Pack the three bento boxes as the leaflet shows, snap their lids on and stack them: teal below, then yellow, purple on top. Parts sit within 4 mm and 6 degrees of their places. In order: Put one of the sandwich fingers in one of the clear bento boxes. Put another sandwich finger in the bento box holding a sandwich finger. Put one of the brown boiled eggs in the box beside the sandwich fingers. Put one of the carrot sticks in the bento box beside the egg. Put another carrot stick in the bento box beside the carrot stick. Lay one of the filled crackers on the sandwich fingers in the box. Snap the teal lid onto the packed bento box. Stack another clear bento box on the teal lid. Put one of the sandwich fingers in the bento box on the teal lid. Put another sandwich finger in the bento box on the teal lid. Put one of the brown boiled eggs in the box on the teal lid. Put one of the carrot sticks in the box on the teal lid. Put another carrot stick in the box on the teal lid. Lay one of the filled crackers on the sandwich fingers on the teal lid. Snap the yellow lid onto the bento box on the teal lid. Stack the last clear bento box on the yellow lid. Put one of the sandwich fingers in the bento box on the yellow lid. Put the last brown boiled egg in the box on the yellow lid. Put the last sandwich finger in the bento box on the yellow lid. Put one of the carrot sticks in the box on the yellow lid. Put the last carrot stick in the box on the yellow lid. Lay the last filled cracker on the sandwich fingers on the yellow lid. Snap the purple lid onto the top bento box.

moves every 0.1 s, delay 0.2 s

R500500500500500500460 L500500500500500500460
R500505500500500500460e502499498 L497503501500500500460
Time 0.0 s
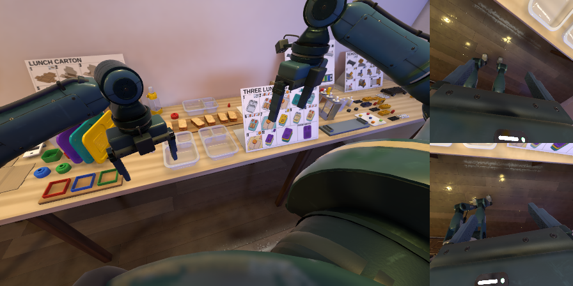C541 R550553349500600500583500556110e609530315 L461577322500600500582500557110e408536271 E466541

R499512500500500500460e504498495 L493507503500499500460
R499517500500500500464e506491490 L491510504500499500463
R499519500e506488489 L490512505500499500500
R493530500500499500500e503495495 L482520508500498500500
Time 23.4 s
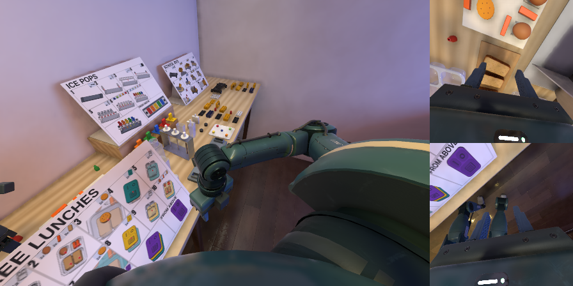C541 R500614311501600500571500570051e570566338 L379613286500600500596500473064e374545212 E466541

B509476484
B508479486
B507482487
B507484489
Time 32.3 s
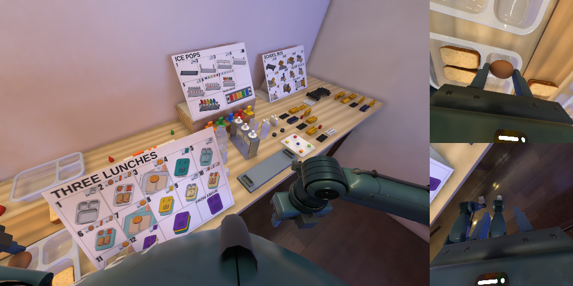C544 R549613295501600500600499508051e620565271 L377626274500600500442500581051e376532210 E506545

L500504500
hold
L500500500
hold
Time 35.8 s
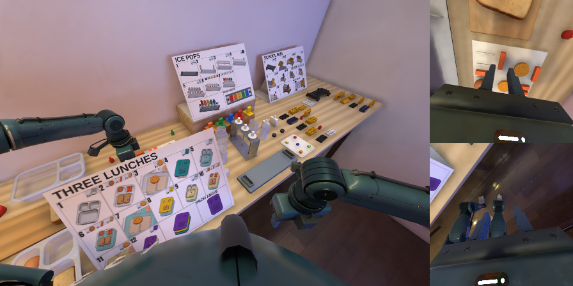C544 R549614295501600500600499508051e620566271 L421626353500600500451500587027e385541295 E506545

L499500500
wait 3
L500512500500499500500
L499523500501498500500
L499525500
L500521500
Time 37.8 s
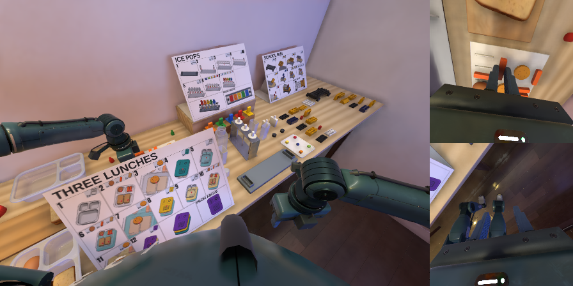C544 R549614295501600500600500508051e620566271 L420623352500600501453499588014e382539290 E506545

L479463457498526501500
L479468452497528501500
L478470449497530501500
L477469449498530501500
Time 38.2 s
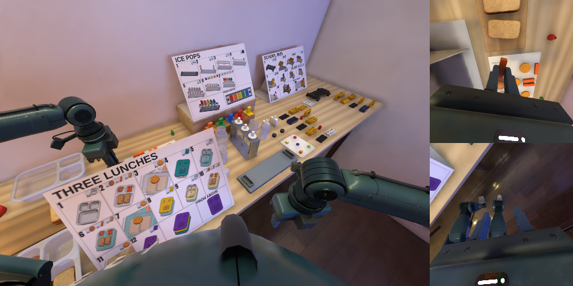C544 R549614295500600500600500508051e620566271 L412604335499600500485499599014e372535271 E506545

L477470450498530500500
L478471451497530500500e497510445
L478471452497530501500e501516448
L478473451497530501500e505515448
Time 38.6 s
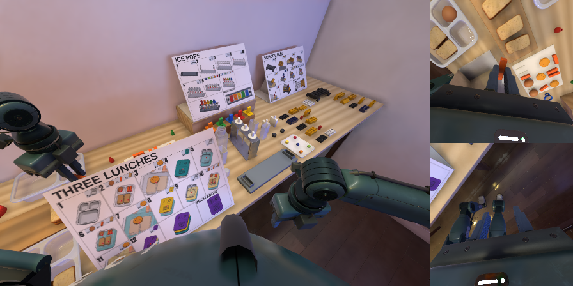C544 R549614295500600500600500508051e620566271 L402591313498600499530501595014e367538245 E506545

L476479448497531501500e510505443
L476489448496530500500e515490440
L482515460497523500500e517485450
Re500500501 L490543478498514501500e512490468
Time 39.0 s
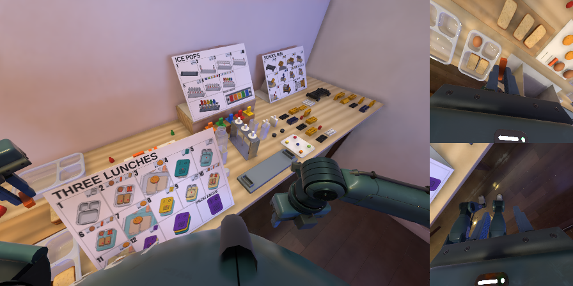C544 R550614295501600500600500508051e620565271 L392580291496600498569504572014e372540220 E506545

Re500500501 L495557491499507501500e505495488
Re500500500 L497559499e499497502
Re500500500 L499561501e495499510
Re500500500 L500559500e493501516
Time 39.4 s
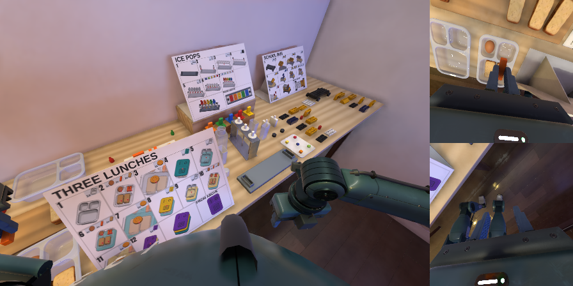C544 R549614295501600500600500508051e620565271 L388599283495600496581507558014e374537213 E506545

L501545500e494500514
L500530500e496501513
L500516500
L500505500
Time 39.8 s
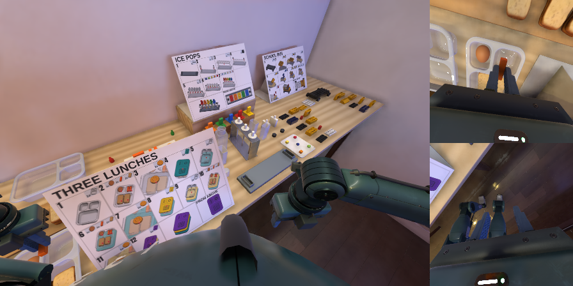C544 R550614295501600500600499508051e620565271 L388621283495600496581507558014e372537219 E506545

hold
hold
L500500500
hold
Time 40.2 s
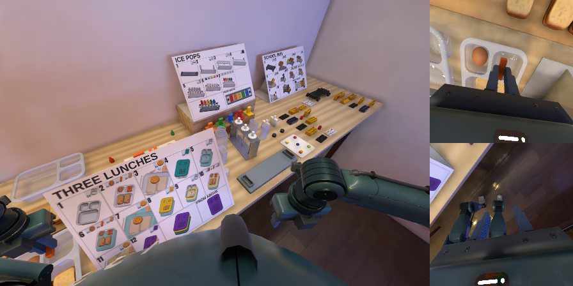C544 R549614295501600500600499508051e620565271 L388624283495600496581506558014e372537220 E506545

hold
L499510500
L499520501
L500524501
L500522501
L501518500
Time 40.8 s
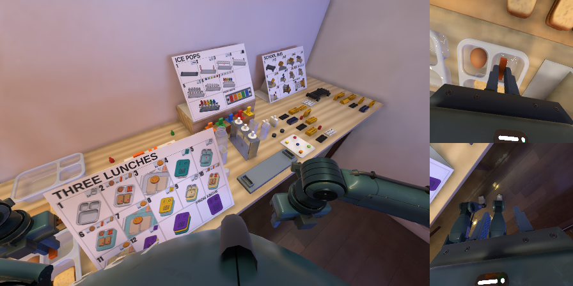C544 R549614295501600500600499508051e620565271 L388630283495600496581507558014e370537225 E506545

L501512500e496495513
L501507500e498496510
L501503500e498497506
hold
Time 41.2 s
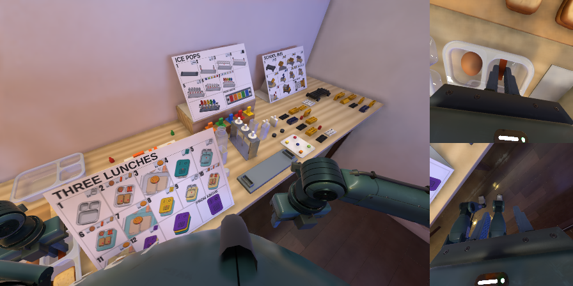C544 R549614295501600500600499508051e620565271 L388637283495600496581507558014e369536230 E506545

hold
hold
L500500500500499500514
L500500500500499500505
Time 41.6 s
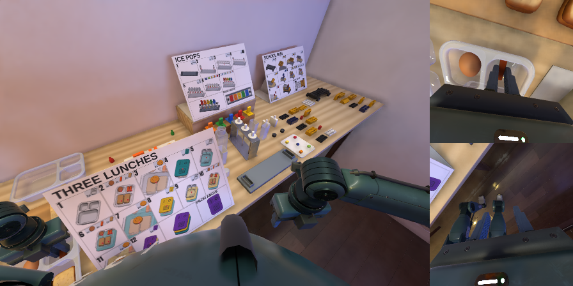C544 R549614295501600500600499508051e620565271 L388637283495600496581506558014e369536231 E506545

hold
hold
hold
hold
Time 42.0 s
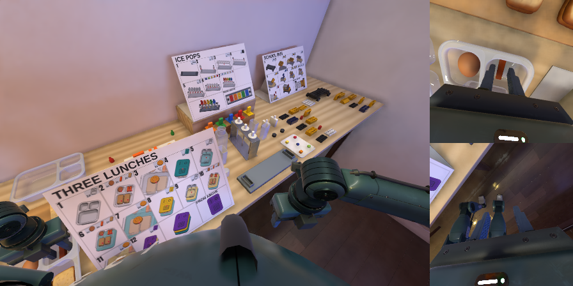C544 R549614295501600500600499508051e620565271 L388637283495600496581506559028e369536231 E506545

hold
hold
L500497500
L500492500
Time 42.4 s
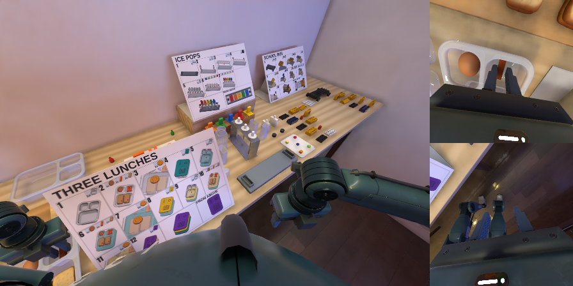C544 R549614295501600500600499508051e620565271 L388637283495600496581506559019e369536231 E506545

L500483500
L500470501
L498459508500504499500
L495452520500509498500e504501489
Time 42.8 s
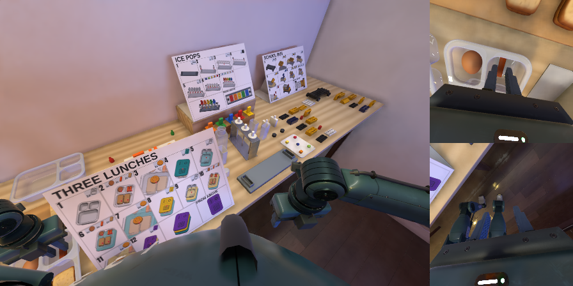C544 R549614295501600500600499508051e620565271 L388632283495600496581506559019e370534226 E506545

L494461535501515497505
L494478550501522496500
L494491561502526496500
L494498565503527496500
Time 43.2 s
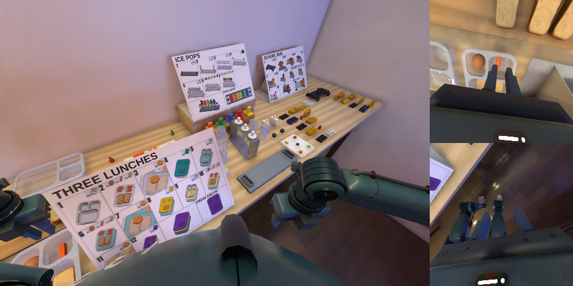C544 R549614295501600500600499508051e620565272 L386614295498600498590503544024e369535230 E506545

L497500565503527497500
L502500563504528497500
L508499562505529497500
L514499560505528497500
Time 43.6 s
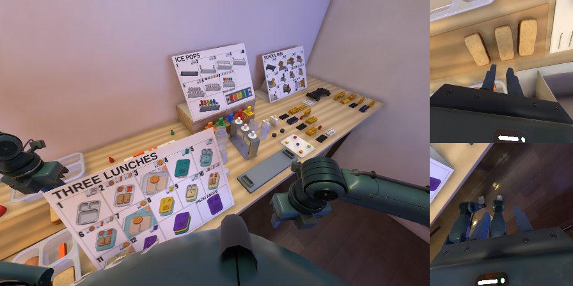C544 R550614295501600500600499508051e620565271 L385613323504600501600496504024e368537254 E506545

L521499561506528498500e514501552
L527500559506528498500e520500553
L532499558507528498500e524502551
L535501556507527499500e528506548
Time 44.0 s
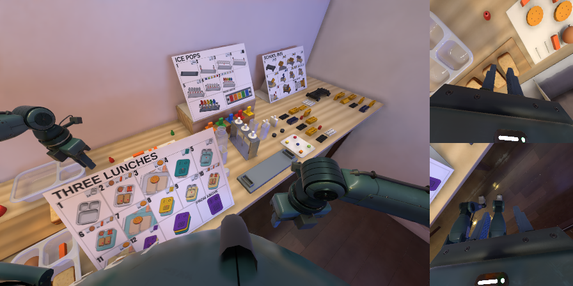C544 R550614295501600500600499508051e620565271 L392612349510599506592493461024e375537278 E506545

L535508552507525500500e532508546
L535518548506524499500
L526525535505518499500
L514528518503509500500
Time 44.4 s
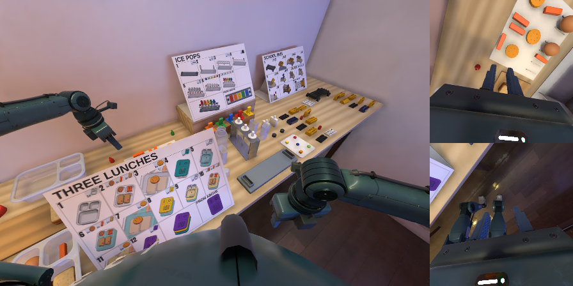C544 R549614295501600500600499508051e620565271 L407615373515598510569496428024e389542299 E506545

L504522506
L500512501
L499504500501500500500
L499501500
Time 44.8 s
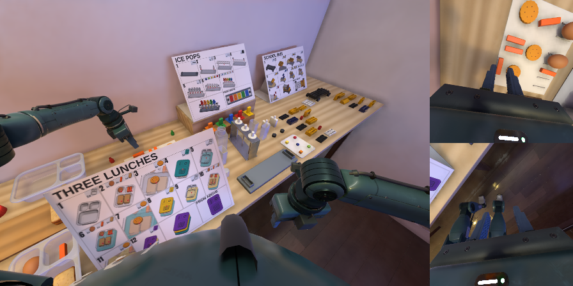C544 R549614295501600500600499508051e620565271 L413625381518598511559498419024e395547304 E506545

hold
hold
hold
L498512498
